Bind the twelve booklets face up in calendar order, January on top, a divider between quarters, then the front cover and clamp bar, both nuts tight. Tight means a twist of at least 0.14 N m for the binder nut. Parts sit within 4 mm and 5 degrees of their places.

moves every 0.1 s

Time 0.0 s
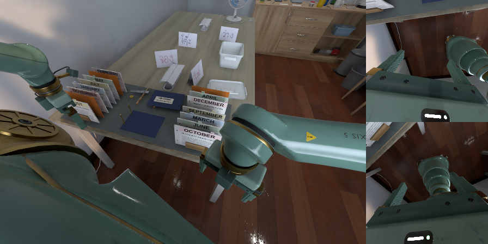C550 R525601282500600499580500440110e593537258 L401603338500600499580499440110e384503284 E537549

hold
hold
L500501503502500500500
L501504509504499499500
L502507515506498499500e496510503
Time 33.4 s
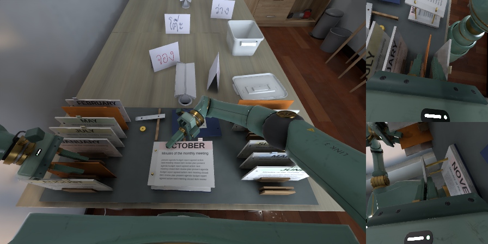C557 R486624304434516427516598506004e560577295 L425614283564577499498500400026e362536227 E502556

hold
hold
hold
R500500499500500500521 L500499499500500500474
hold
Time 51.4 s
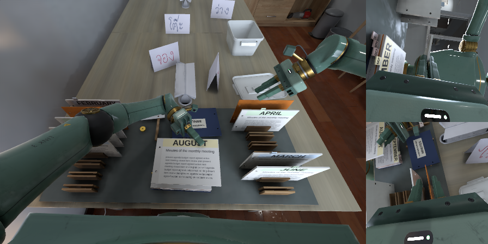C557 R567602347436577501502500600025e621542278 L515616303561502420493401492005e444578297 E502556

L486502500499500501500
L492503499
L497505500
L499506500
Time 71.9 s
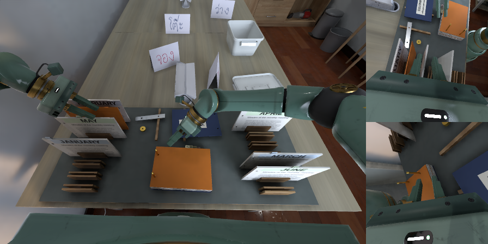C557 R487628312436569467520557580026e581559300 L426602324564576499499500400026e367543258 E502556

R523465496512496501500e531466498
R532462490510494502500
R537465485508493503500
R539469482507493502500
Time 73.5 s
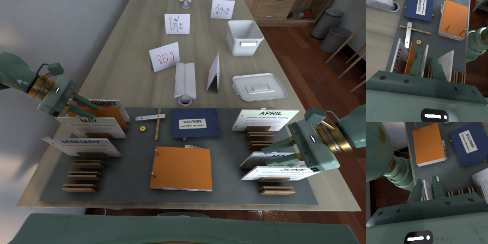C557 R559600286435576498502504600026e639538233 L426602324564576499499500400026e367544258 E502556

R528505491504499499500
R516504495
R507502498500500500500
hold
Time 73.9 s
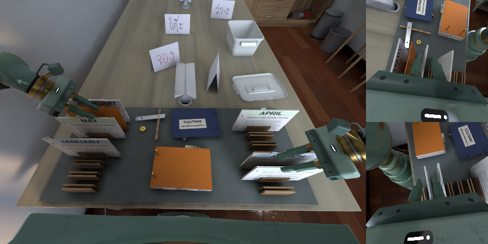C557 R566602283436576501502500600026e639539224 L426602324564577499499500400026e367544258 E502556

R501500499
hold
hold
R500506500
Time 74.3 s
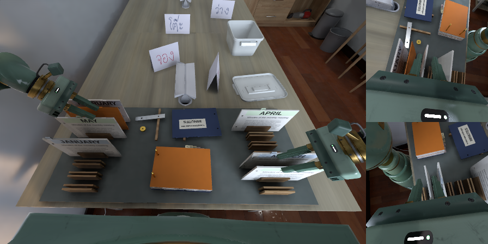C557 R567602283436577501502500600026e639539224 L426602324564577499499500400026e367544258 E502556

R500512500
R500519499
R500524499
R500521499
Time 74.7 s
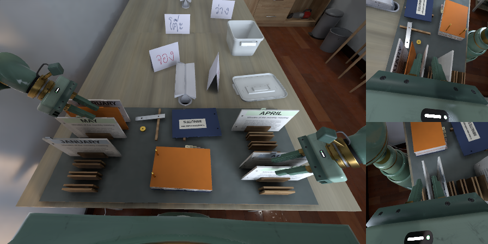C557 R566611283436576501501500600026e639539227 L426602324564577499499500400026e367543258 E502556

R501515499
R501508500
hold
hold
hold
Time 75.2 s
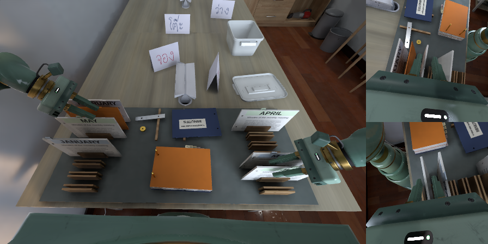C557 R567614283436577501502500600026e639539229 L426602324564577499499500400026e367543258 E502556

R500499499500500500474
hold
R500500500
hold
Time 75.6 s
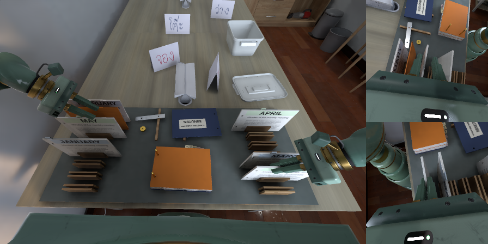C557 R567614283436577501502500600005e639539229 L426602324564577499499500400026e367544258 E502556

R500496500
R500488500
R500478500
R500470500e498500485
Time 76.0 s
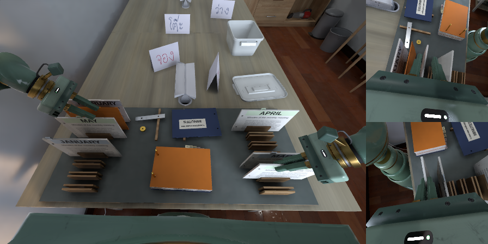C557 R567607283436577501502500600004e639539227 L426602324564577499499500400026e367544258 E502556

R500461499501500500500e499502483
R499453499e498502484
R499449499e499501488
R500446500e499500495
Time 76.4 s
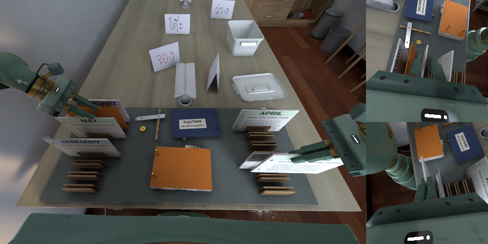C557 R567587283436577502502499600004e638539220 L426602324564577499499500400026e367543258 E502556

R495449501497500500500
R488456503492501500500
R479470506487501500500
R473486508483501500500
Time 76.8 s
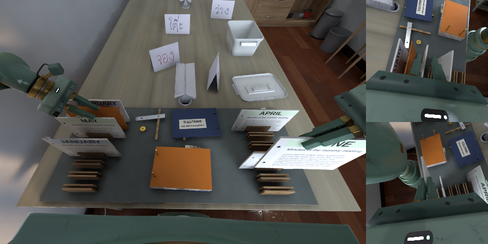C557 R561571285437577492503513599004e639536229 L426602324564577499499500400026e367544258 E502556

R470497509481502500500
R469501509481502500500
R469504509481502500500
R470506509481502500500
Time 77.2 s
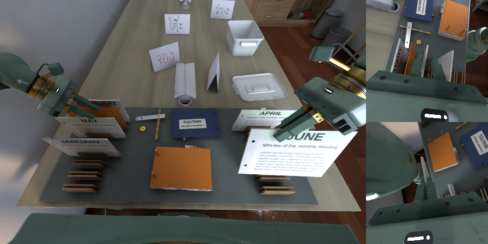C557 R547572288437572471506541591004e635531252 L426602324564577499499500400026e367544258 E502556

R470509509481503500500e482494545
R469511509481503499500e480499544
R469512509481502499500e477504543 Le500499501
R469514510481502500500e474509541
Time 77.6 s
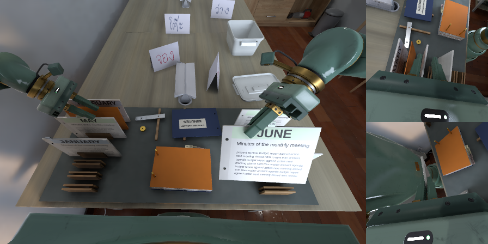C557 R536576292437564456509563577004e626531271 L426602324564577499499500400026e367543258 E502556

R469514510481503500500
R469516509481503499500
R468518510481503499500
R467522511480502500500
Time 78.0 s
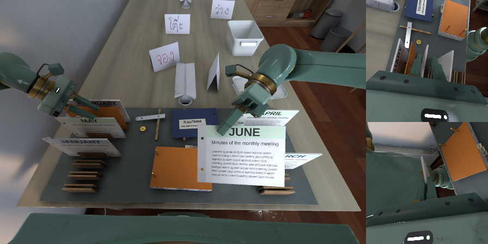C557 R521585297436548440513584553004e613537286 L426602324564577499499500400026e367543258 E502556

R466527511481502500500
R465532510482503499500
R465536510482503499500
R466538510483503499500
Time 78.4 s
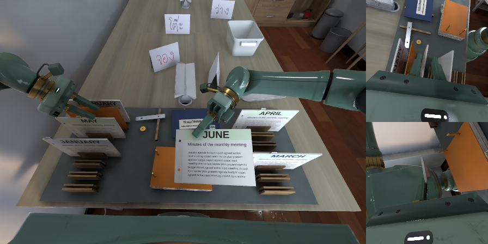C557 R506598301435530430515595528004e596550297 L426602324564577499499500400026e367543258 E502556

R467539509484503499500
R468539509485503500500
R475534507488502500500
R487526503
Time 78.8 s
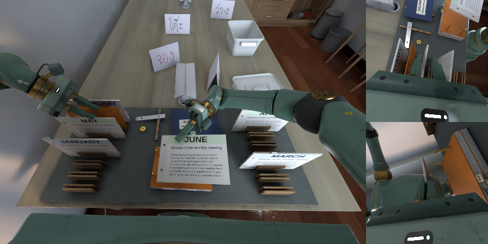C557 R494613304434517427516598509004e575565299 L426602324564577499499500400026e367543258 E502556

R496516500498501499500
hold
R500501500
hold
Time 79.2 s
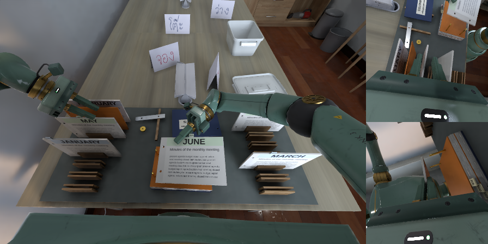C557 R494616305433517428516598508004e572568299 L426602324564577499499500400026e367543258 E502556

hold
R492502499499500500500 L500505500
R484504500 L500512500
R482504500499500500500 L499520499
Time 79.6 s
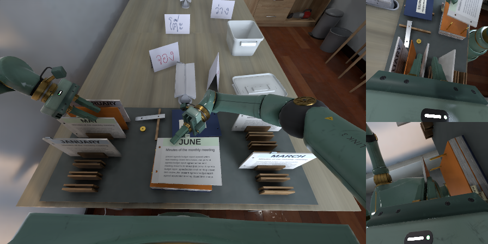C557 R489617305433516427516598507004e568569299 L426605324564577499499500400026e367544259 E502556

R486503500499500500500 L499524499
R492504499 L501522499
R496505499 L501515500
R499506500 L500508500
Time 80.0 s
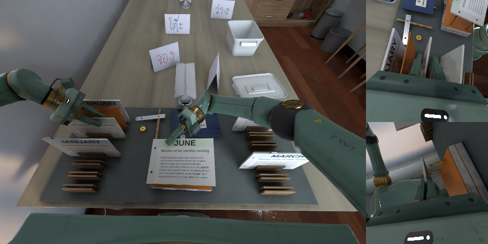C557 R486619305433516427516598507004e563571298 L426614324564576499499500400026e368547260 E502556

R500508500
R500511499
R500513499
R500509499
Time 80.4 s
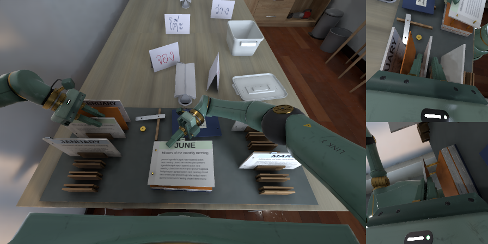C557 R486624304434516427516598507004e558574297 L426614324564577499499500400026e368547260 E502556

R500503500
hold
hold
R500499499500500500521 L500500499500500500474
hold
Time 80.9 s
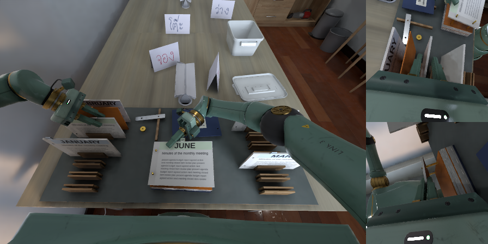C557 R486625305434516427516598507015e558574296 L426614324564577499499500400026e368547260 E502556

R500500500
hold
L500498500
R500501502505500500500 L500492500
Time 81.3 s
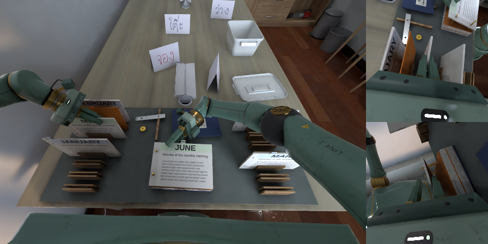C557 R486625305433516427516598507026e558574296 L426614324564577499499500400005e368547260 E502556

R500503505511500499500 L500484500
R501504506515500499500 L500475499
R502504507518500499500 L500467499
R501504508520500499500 L501459499
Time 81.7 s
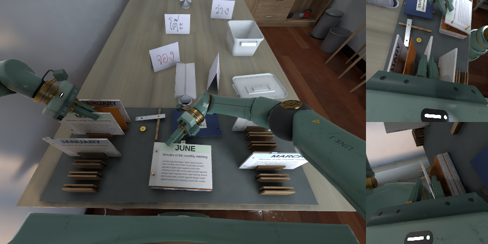C557 R486627307434531432517595526026e563571299 L426604324564577499499500400005e367544258 E502556

R501505507520500499500 L500453500
R501505505520500499500 L501449499
R501504504520500499500 L502448499
R500504504520501499500 L507450497497501500500
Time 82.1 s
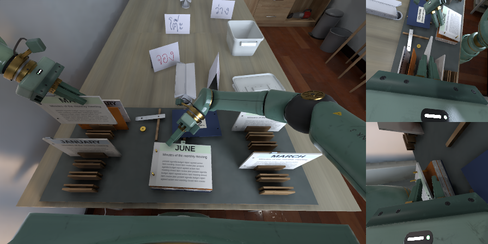C557 R486629310434550444518583553025e571565300 L426583324564577499499500400005e366539256 E502556

R500504503519501498500 L514456495493501500500
R501504502519500498500 L525472493488501500500
R502502503520500499500 L534488491484501499500e512496527
R503490506518500500500 L538499489482501499500
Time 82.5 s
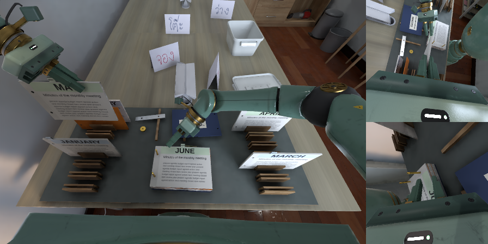C557 R487631311435565461519564574025e578560301 L436571322564575486498483401005e369537264 E502556

R507474510516499500500 L538501488481501500500
R520466511513497500500 L538504488481502500500
R533464510511494502500 L538506489482502500500
R541465509509493503500 L539507489481501500500
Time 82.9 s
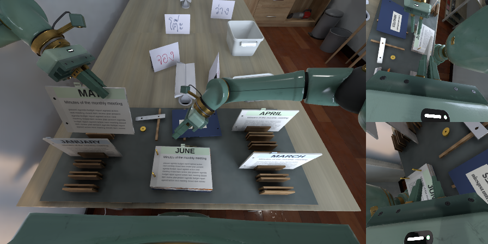C557 R495618316436571473515547587025e589548301 L452573317564568464496457410005e376539277 E502556

R543466508508493503500 L539509489481501500500
R544470509508493502500 L538510489482501500500
R546473510509494501500 L538512489482501500500
R549478511509495501500 L538514489481500500500
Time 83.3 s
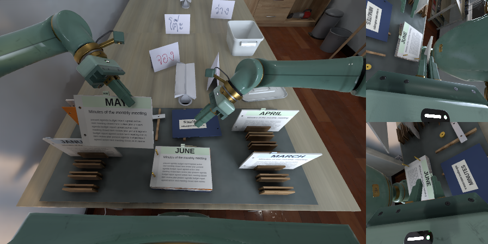C557 R513605320436573477506535593025e604539294 L469577313563555446494433426005e387545288 E502556

R551483512509496501500 L539514489481500500500
R552489514510497501500 L539515490482501500500
R553494516510498500500 L540518490482501500500
R553498515510499499500 L540522491482501500500
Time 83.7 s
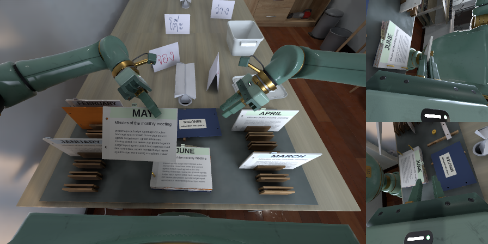C557 R535600326435575485502521598025e617536283 L485584309562538431494415447005e400554296 E502556

R554500515510500499500 L541525491482501500500
R554502514510500500500 L540528492484500500500
R552504513509500500500 L538532492485500500500
R544505510508500499500 L537534493486500500500
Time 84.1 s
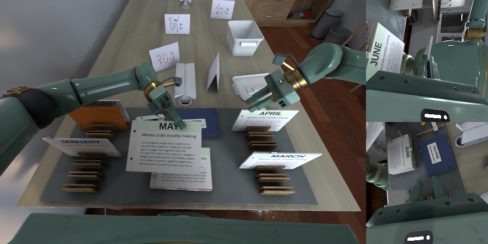C557 R558601333435576496501506600025e625537273 L502596305561520423493405470005e418566300 E502556

R534505508506500499500 L537534493486500500500
R519503505504500500500 L535533493487500501500
R507501502 L531532494488500501500
L520526497493500500500
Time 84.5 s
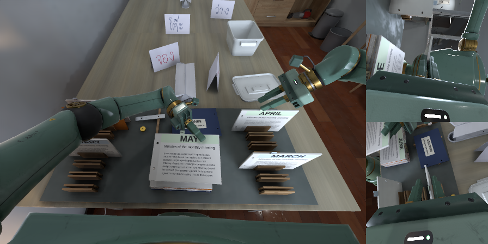C557 R567602335435576501501500600025e627538270 L517610303560504420493401490005e441576298 E502556

L508518499
L501509500
L499503499500500501500
hold
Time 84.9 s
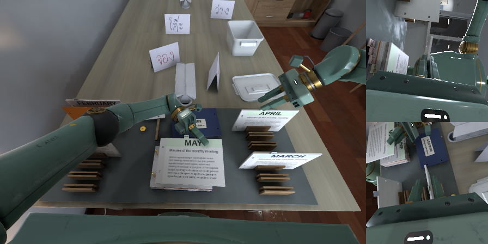C557 R567602335436577501501500600025e627538270 L520615303560503420493401491005e448578297 E502556

L500499500
hold
hold
R500505499 L492501500499500500500
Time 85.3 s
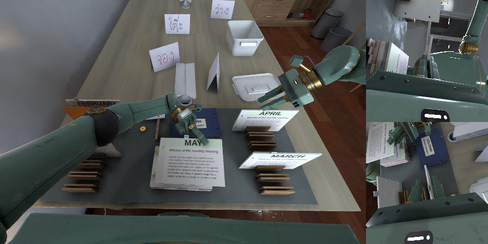C557 R567602335436577501501500600025e627538270 L519615303560503420493401491005e448578297 E502556

R500512499e498501504 L484502500498499500500
R500519500 L483502500
R499523500 L486502501
R499522499 L492503500
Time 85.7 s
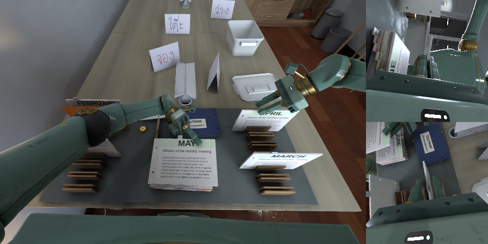C557 R567609335436577501501500600025e626540272 L514616303561501421493401493005e442578297 E502556

R500515499 L497505499499500500500
R500507500 L499506499
L500508500
L500511500
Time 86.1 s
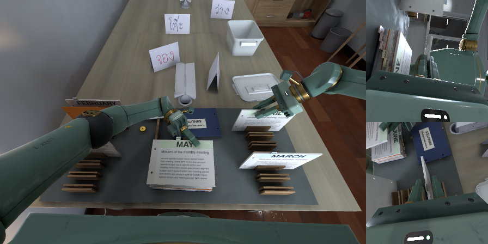C557 R567614335436576501501500600025e625542272 L513619303561501421493400493005e445579296 E502556

L500513499
L500509499
hold
hold
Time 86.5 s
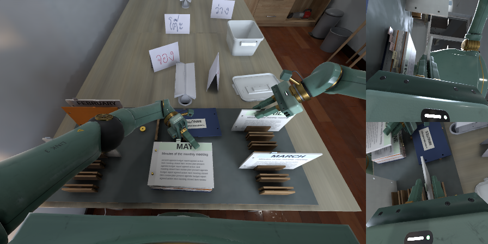C557 R567614335436577501501500600025e625542272 L512623303561501421493400493005e451581294 E502556

hold
R500500499500500500474 L500499499500500500521
hold
hold
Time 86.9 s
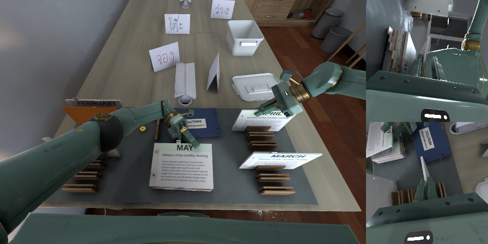C557 R567614335436577501501500600005e625542272 L512623303561501421493401493026e451581294 E502556

R500499500
R500495500 L500500501502500500500
R500487500 L500502503506500500500
R500478499 L500503505511500499500
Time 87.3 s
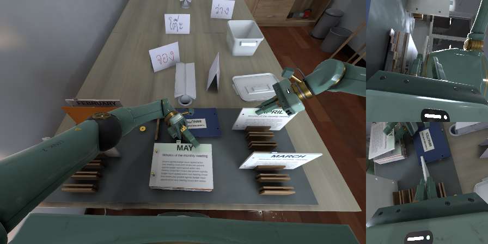C557 R567610335436577501502500600005e625541272 L512624304561506421493401487026e450580295 E502556

R500470499 L500504507516500499500
R500461499 L500505509518499499500
R499452499 L500505509519499499500
R500447499 L500504507519500499500
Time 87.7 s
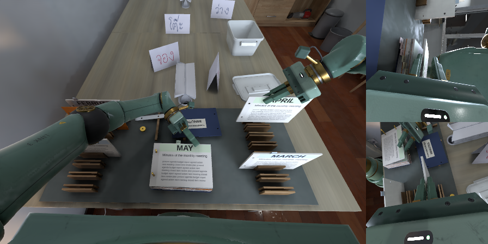C557 R567593335436577501502500600005e628535269 L513626307561525425491408462026e442577298 E502556

R500445499 L500503505520500499500
R495449497497500500500 L500503504520500499500
R487456494492501499500 L500503504519500499500
R479469490487501499500e491482512 L500503504519500498500
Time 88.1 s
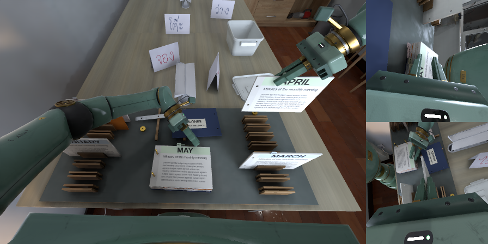C557 R564573334436577496503507600005e628527268 L513627309561545435490423437026e432574299 E502556

R473485487484501500500 L499504503519500498500
R469497485481502500500 L499499503519499499500
R469502485480502499500 L500490506518499499500
R469504485481502499500 L493479509516499499500
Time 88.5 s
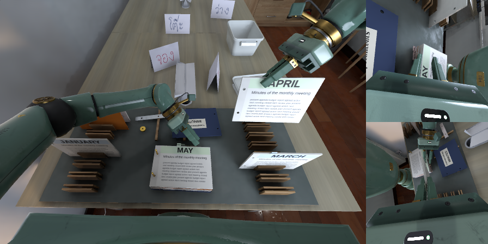C557 R551571327437574477506535594005e622524276 L513625311563559450489443419026e423571299 E502556

R469506484481502500500 L479470512513499500500
R469509484481502500500 L466467512510498501500
R468510485481502499500 L458469510508497501500
R468512485481502499500 L455472509507497501500
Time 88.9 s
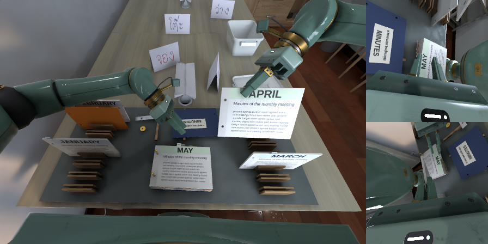C557 R538576321437565459509560580005e615526284 L498612316564567462493456411026e407561297 E502556

R469513485481502500500 L454474510507497501500
R469514486481502500500 L454476511507497501500e464476484
R468515486480502499500 L452478512507498501500
R467518486480502499500 L451482513508499501500
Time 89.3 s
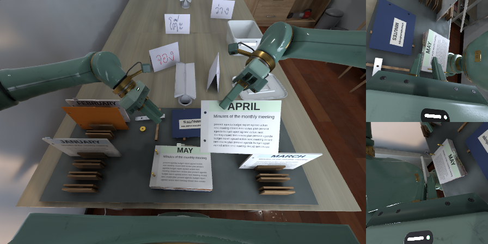C557 R524582315436551443512580559005e606532292 L478603321564572473498467406026e390551290 E502556

R466521486481502499500 L449487514509499501500
R466526487481502500500 L449491515509499500500
R465531488482502500500 L449494516510500500500
R465535488483502499500 L449497517510500500500
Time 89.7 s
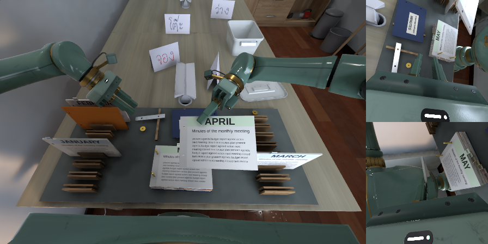C557 R509594309435535432514593534005e594544299 L456599328564575485499481402026e379546280 E502556

R465537489483503499500 L448499517510500500500
R467538490484503499500 L448502515509500500500
R468538490485502499500 L449505514509500501500
R475533492489502500500 L455506512508500501500
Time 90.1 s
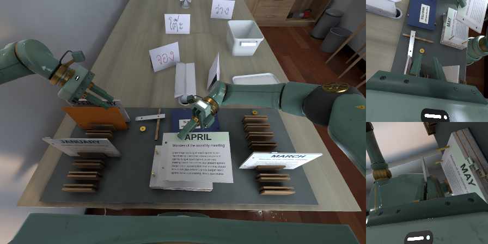C557 R495611305434519428516598511005e578561301 L434600334564576495499495400026e373545271 E502556

R487524496494501500500 L466505509506500500500
R497515499 L479503505504500500500
L491501502
L497500501
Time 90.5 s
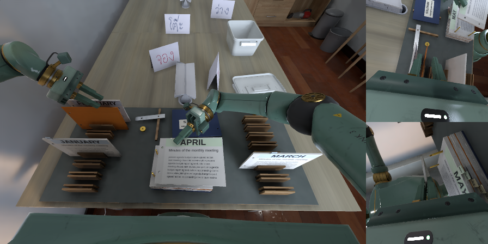C557 R493616304433517428516598508005e571567300 L426602336564576499499500400026e371545268 E502556

L500499500
hold
hold
hold
R492502500499500500500 L500506500
